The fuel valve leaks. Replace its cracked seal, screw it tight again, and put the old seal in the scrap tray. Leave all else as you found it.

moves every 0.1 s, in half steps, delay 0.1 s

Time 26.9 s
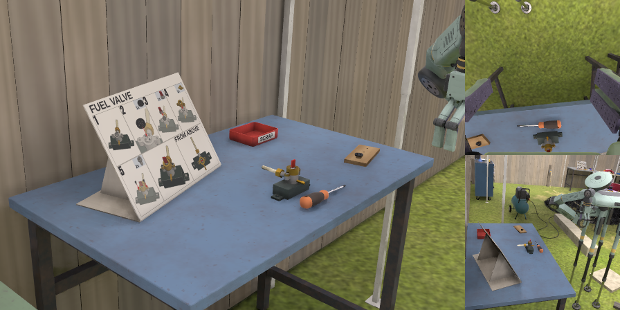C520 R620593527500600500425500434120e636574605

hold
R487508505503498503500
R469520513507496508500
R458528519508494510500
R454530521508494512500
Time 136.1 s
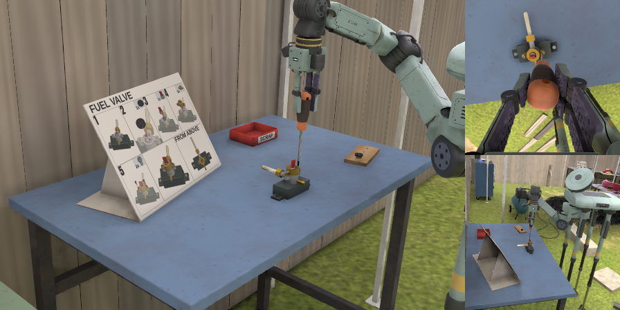C520 R549597607500600500583500555032e620570652

R500504500500516500500
R500504500
R500506500
R500506500500498500500
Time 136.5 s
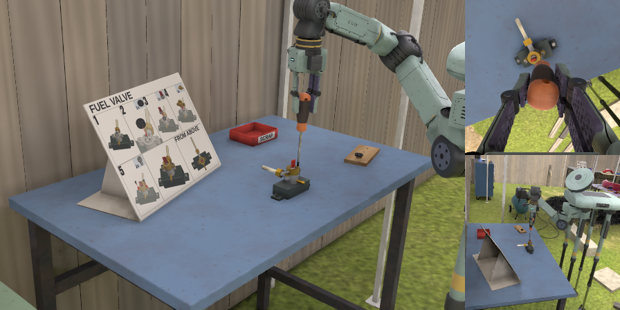C520 R549598607500600500591500540032e621569652

R500504500500488500500
R500502500500472500500
R500502500500442500500
R500502500500414500500e478532511
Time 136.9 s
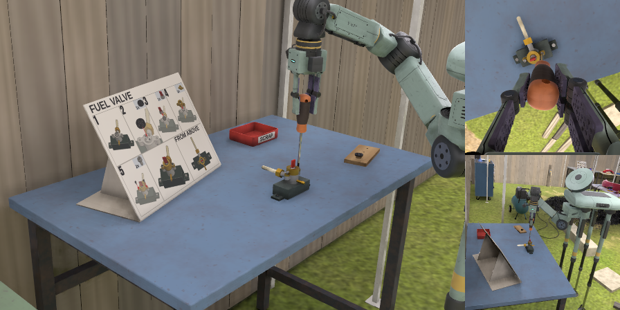C520 R549598607500600500587500549032e620571652

R500502500500402500500
R500502500500402500500
R500502500500402500500e479528509
R500502500500398500500e493512504
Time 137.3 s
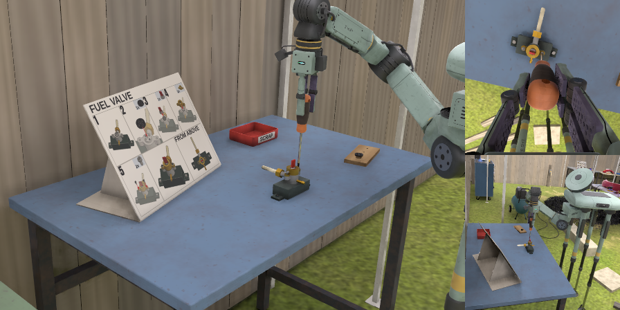C520 R549598607500600500536500593032e614578655

R500502500498398500500e498504502
R498502500500400498500e502502502
R498502500500398498500e500502500
R500502500500400500500e500504502
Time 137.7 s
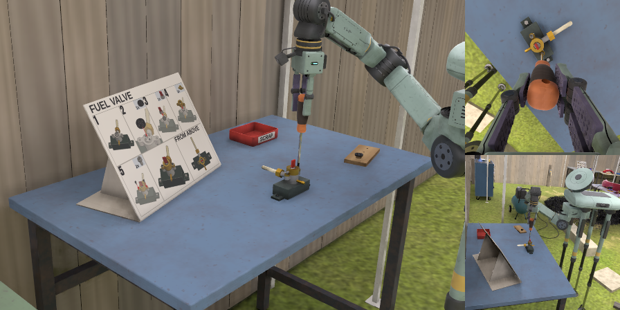C520 R549598607500600500461500592032e613580655

R500502500500398500500e500502502
R500502500500398500500e502500502
R500502500500400500500e500500500
R500502500500402498500e500500500
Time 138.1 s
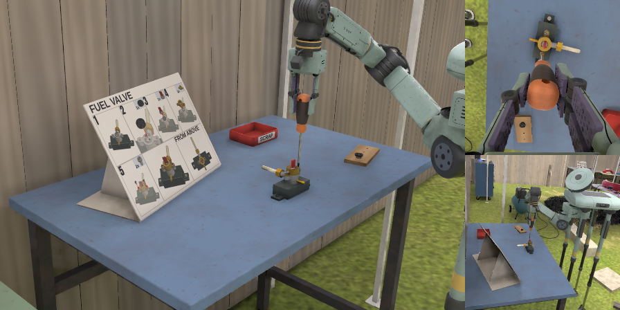C520 R549598607500600500408499539032e613580655

R498502500500400498500e500500500
R500502498500400500500e500500500
R500502498500400500500e500502500
R500502500500398500500e500502500
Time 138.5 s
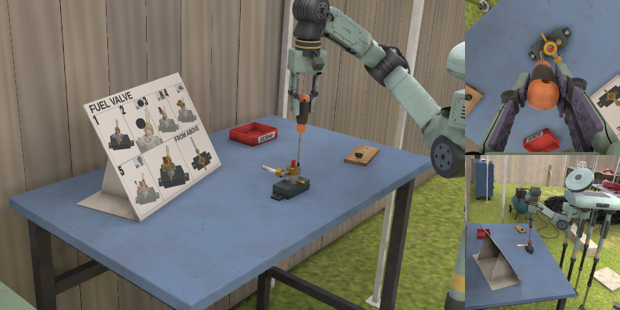C520 R549598607500600500406500466032e612580655

R500502500500402498500e500502502
R500502500500400500500e500500502
R500502498500400500500e500500500
R500502500500400500500e500500500
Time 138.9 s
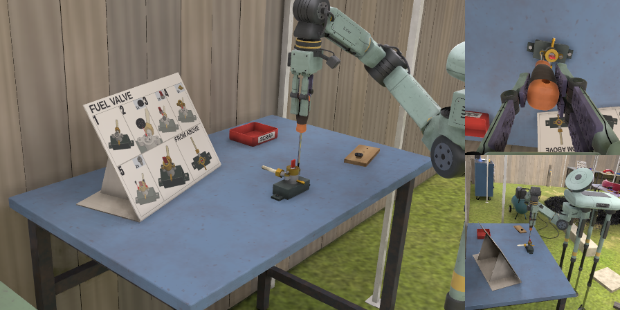C520 R549598607499600500456500410032e612580655

R500502500500402500500e500500500
R500502500500404500500e500500500
R500502500500428500500e500500500
R500502500500456500500e502498500
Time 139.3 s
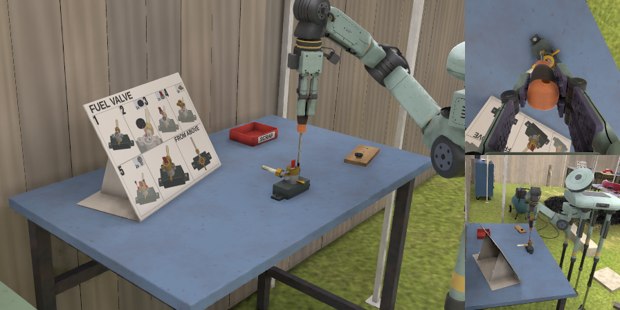C520 R549598606500600500529500404032e612580655

R500500500
R500498500500504500500
R500496500500510500500
R500492500500506500500
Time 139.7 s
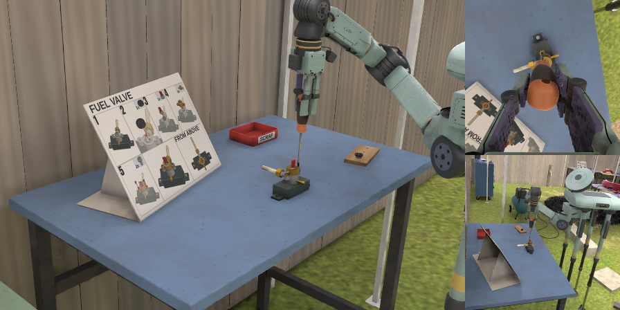C520 R549598606500600500546500411032e613579655

R500492500
R500492500500502500500
hold
hold
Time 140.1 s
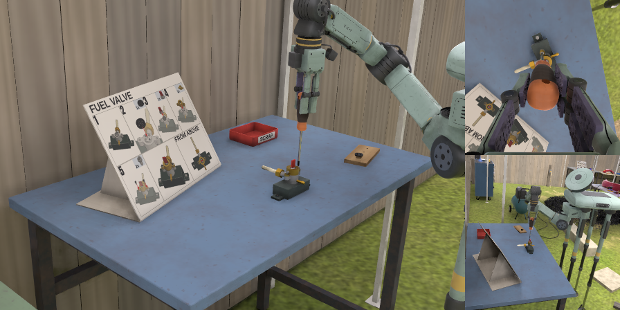C520 R549597606500600500543500410032e613578654

hold
R500500500500542500500
R500500500500586500500e532458489
R500500500500600500500
